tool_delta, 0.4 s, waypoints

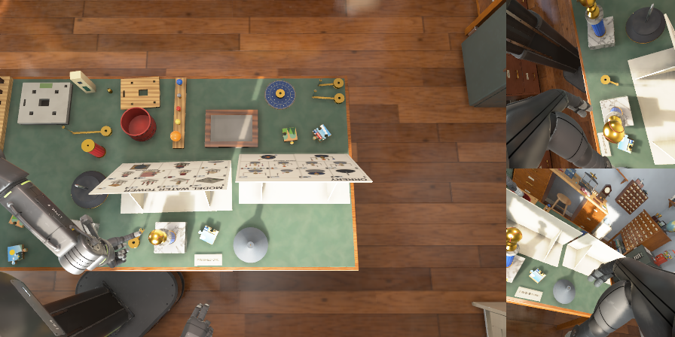R -145 918 -210, 0 100 0, 40 0 92, 72, tips 13 -4 105, 20 81 106, 6 82 105, -8 34 55, -18 33 50. L -347 993 -10, 60 73 31, 61 -68 42, 80, tips 13 7 104, 20 -85 106, 5 -85 106, -8 -34 55, -18 -32 49. Base. Camera 2115, 0 98 20, 100 0 0

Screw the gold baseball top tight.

R500500500500500500499t500500500i500500500m500499500r500500500l500500500 L502495491499499500499t500500500i500500500m500500500r500500500l500499500
